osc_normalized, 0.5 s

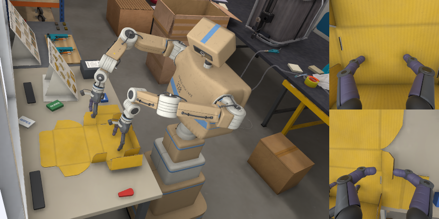R 523 -185 865, 21 15 -97, -9 -98 -17, 35, tips 0 -25 130, 0 27 128. L 431 -10 818, 21 -1 -98, -6 -100 -1, 93, tips 0 54 146, 0 -55 147. Base. Camera 861 962 1942, -44 -64 -62, -89 41 21

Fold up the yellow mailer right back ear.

[0.024, 0.334, -0.067, 0.060, 0.004, -0.001, 0.56, 0.000, 0.000, 0.000, 0.000, 0.020, 0.021, 0.005, 0.002, -0.003, 0.000, 0.000, 0.000, -0.24, 0.000, 0.000, 0.000, 0.000, 0.000, 0.000, 0.000, 0.000, 0.000]
